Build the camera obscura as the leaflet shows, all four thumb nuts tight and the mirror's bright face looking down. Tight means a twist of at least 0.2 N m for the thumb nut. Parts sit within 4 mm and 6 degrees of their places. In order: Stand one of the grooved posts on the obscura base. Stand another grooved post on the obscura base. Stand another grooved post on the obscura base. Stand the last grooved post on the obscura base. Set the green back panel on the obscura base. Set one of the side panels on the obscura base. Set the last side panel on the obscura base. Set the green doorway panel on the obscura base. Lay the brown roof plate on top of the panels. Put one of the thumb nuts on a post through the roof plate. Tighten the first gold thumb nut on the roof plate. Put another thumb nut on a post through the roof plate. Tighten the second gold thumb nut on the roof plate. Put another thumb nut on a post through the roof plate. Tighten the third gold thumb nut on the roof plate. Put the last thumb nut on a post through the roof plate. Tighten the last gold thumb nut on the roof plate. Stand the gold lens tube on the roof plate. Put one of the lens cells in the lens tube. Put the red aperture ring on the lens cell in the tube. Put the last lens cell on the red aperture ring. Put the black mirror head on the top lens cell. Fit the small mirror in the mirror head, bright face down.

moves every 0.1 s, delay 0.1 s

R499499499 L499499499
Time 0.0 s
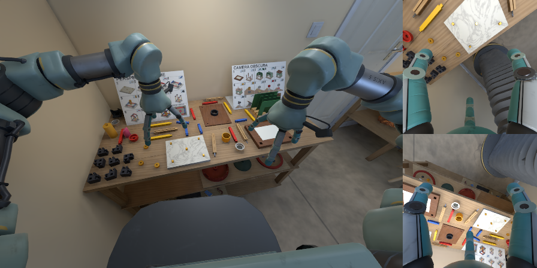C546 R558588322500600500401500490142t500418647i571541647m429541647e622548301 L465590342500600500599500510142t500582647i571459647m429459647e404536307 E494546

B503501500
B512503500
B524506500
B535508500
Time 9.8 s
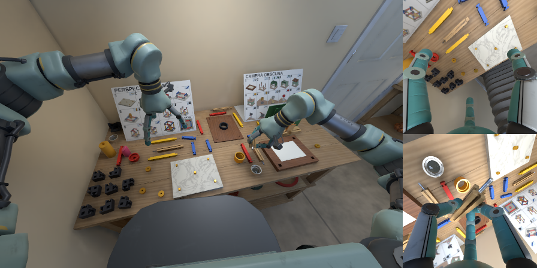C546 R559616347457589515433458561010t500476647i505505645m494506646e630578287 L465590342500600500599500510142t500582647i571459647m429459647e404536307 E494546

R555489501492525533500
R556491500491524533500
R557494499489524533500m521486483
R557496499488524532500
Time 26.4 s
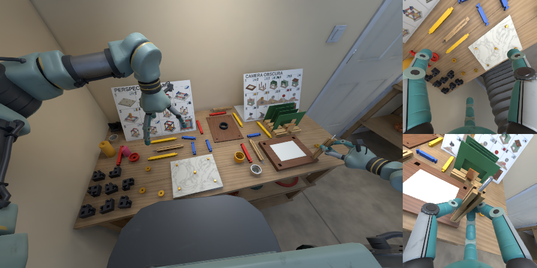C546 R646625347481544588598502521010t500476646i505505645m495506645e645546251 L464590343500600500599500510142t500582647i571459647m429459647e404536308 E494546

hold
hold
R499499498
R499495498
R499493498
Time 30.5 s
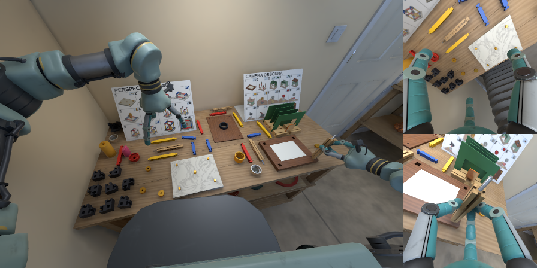C546 R646625347481544588598502521010t500476646i505505645m495506645e645546251 L464590343500600500599500510142t500582647i571459647m429459647e404536308 E494546

R499500499
R500496498
R500494498
R499493498
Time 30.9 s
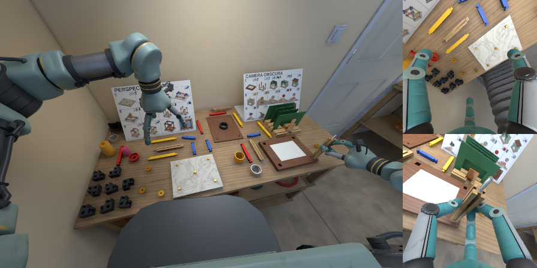C546 R646625347481544588598502521010t500476646i505505645m495506645e644546251 L465590343500600500599500510142t500582647i571459647m429459647e404536308 E494546

R499493499
hold
hold
hold
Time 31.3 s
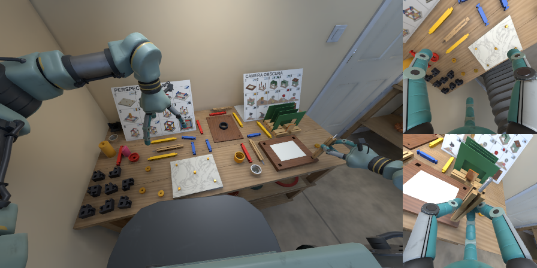C546 R646624347481544588598502521010t500476646i505505645m495506645e644544250 L464590343500600500599500510142t500582647i571459647m429459647e403536307 E494546

hold
R499499499
hold
R498500499
R498501499
R498504499
R498507499
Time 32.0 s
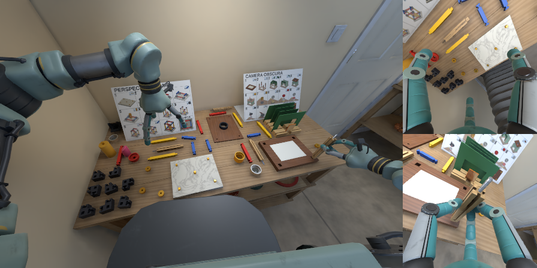C546 R646624347481544587598502521010t500476646i505505645m495506645e644544250 L464590343500600500599500510142t500582647i571459647m429459647e403536307 E494546

hold
hold
hold
hold
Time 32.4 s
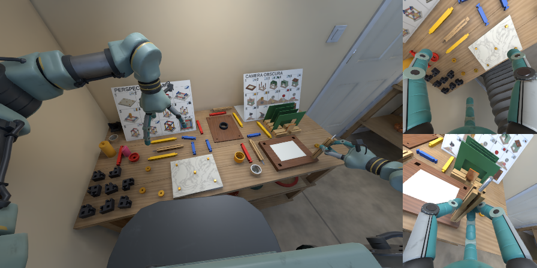C546 R646625347481544588598502521010t500476646i505505645m495506645e644546251 L464590343500600500599500510142t500582647i571459647m429459647e404536308 E494546

R499499499
R499495499
R499493498
R499492499
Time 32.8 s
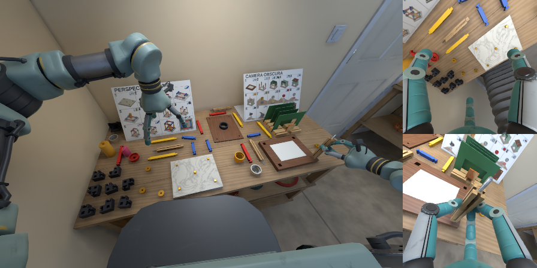C546 R646625347481544588598502521010t500476646i505505645m495506645e644546251 L464590343500600500599500510142t500582647i571459647m429459647e404536308 E494546

R499492498
hold
hold
hold
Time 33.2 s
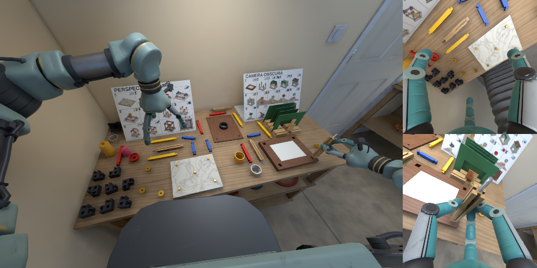C546 R646623347481544587598502521010t500476646i505505645m495506645e644544250 L464590343500600500599500510142t500582647i571459647m429459647e403536307 E494546

hold
R498500499
R497502499
R497502499
R498503499
R499504499
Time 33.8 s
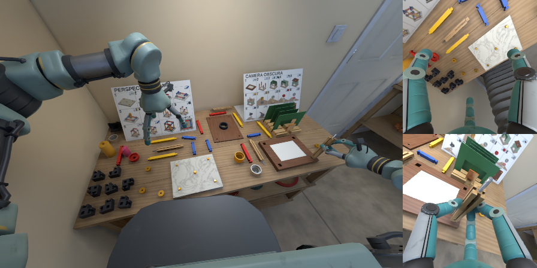C546 R645624347481544587598502521010t500476646i505505645m495506645e644544250 L464590343500600500599500510142t500582647i571459647m429459647e403536307 E494546

R499507499
hold
R498505498
hold
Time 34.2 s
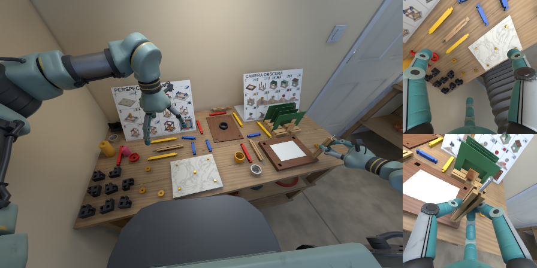C546 R645625347481544588598502521010t500476646i505505645m495506645e644546251 L464590343500600500599500510142t500582647i571459647m429459647e404536308 E494546

hold
hold
R498500498
R498496497
R498493498
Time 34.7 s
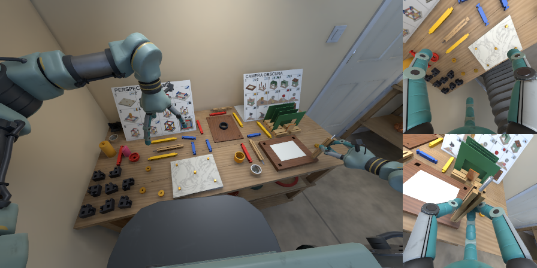C546 R645625348481544588598502521010t500476646i505505645m495506645e645546251 L465590343500600500599500510142t500582647i571459647m429459647e404536308 E494546

R499492498
R499492499
hold
hold
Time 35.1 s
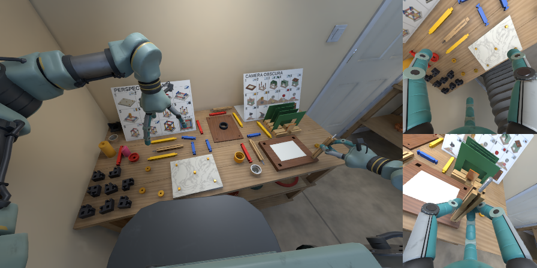C546 R645624347481544587598502521010t500476646i505505645m495506645e644544250 L464590343500600500599500510142t500582647i571459647m429459647e403536307 E494546

hold
hold
R499499497
R499500496
R498502495
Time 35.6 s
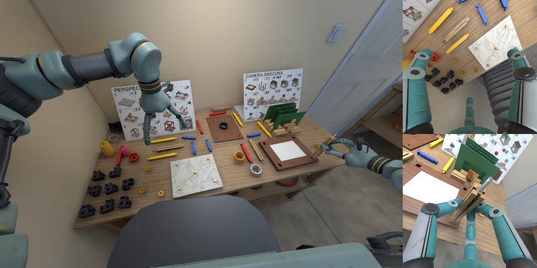C546 R645624347481544588598502521010t500476646i505505645m495506645e644544250 L464590343500600500599500510142t500582647i571459647m429459647e403536307 E494546

R498503497
R498505498
R499507499
hold
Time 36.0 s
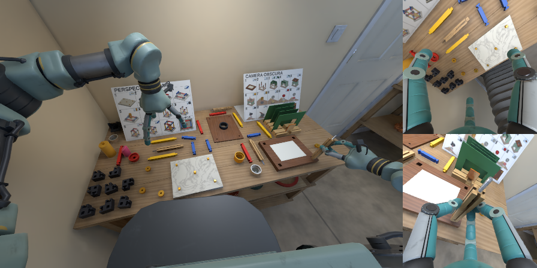C546 R645625346481544587598502521010t500476646i505505645m495506645e644545250 L464590343500600500599500510142t500582647i571459647m429459647e403536307 E494546

R499505498
hold
hold
R499500498
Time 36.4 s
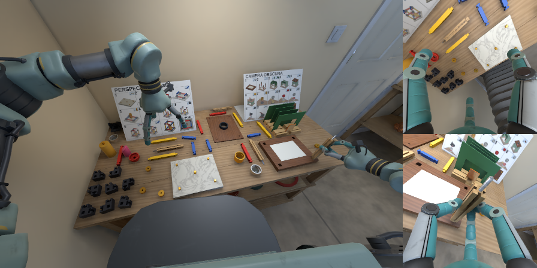C546 R645625347481543588598502521010t500476646i505505645m495506645e645546251 L465590343500600500599500510142t500582647i571459647m429459647e404536308 E494546

R499496498
R499494498
R499493499
R499493499
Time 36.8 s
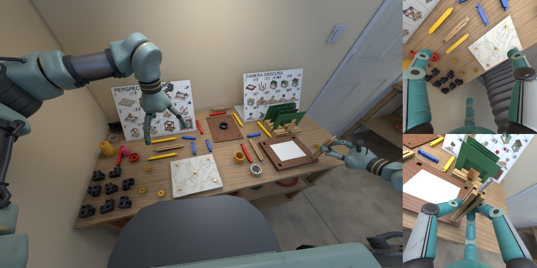C546 R645625346481544587598502521010t500476646i505505645m495506645e644545250 L464590343500600500599500510142t500582647i571459647m429459647e404536308 E494546

hold
hold
hold
hold
R501499501499500501500
